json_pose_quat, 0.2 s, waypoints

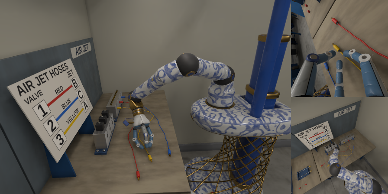R 495 262 42, -21 67 -71, 22 -68 -70, 24, tips 0 -20 146, 17 10 146, -17 10 147. Base. Camera 448 884 572, 5 -91 -41, -100 -3 -6
{"arm": {"position": [0.495, 0.262, 0.042], "rotation": [0.377, -0.914, -0.142, 0.056], "gripper": 0.024, "thumb": [0.000, -0.020, 0.146], "index": [0.017, 0.010, 0.146], "middle": [-0.017, 0.010, 0.147]}, "base": [0.000, 0.000, 0.000]}

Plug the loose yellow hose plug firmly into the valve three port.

{"arm": {"position": [0.490, 0.275, 0.039], "middle": [-0.018, 0.010, 0.146]}}
